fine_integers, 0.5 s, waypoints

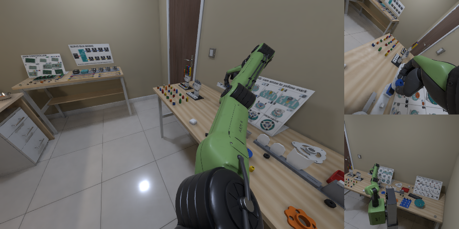R 125 -840 242, -2 -14 -99, 82 -57 7, 20, tips 15 28 124, 24 63 126, 6 63 125, -10 41 66. Base. Head -60 35. Camera 94 -77 503, 41 -71 -57, -87 -50 0
12503,-83998,24208,26826,13868,-1281,2001,1523,2816,12448,2359,6319,12567,624,6317,12544,-992,4054,6596,0,0,0,-10471,6120

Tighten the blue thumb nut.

12405,-84015,24138,29143,10785,-321,297,1620,4022,12212,2253,5758,12413,629,5734,12323,-990,4060,5984,11,0,-1,-10474,6134
